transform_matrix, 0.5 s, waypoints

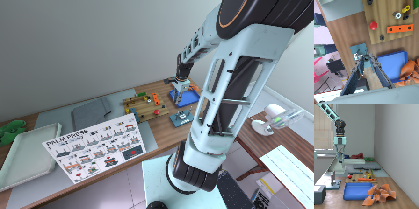R 428 -109 202, 0 0 -100, 98 19 0, 21. Base. Camera -6 119 736, 62 -13 -78, -21 -98 0
matrix: -0.191 0.982 0.003 0.428 0.982 0.191 0.004 -0.109 0.003 0.004 -1.000 0.202; gripper: 0.021
base: 0.000 0.000 0.000

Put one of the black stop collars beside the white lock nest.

matrix: -0.190 0.982 0.001 0.400 0.982 0.190 -0.001 -0.213 -0.001 0.001 -1.000 0.210; gripper: 0.000
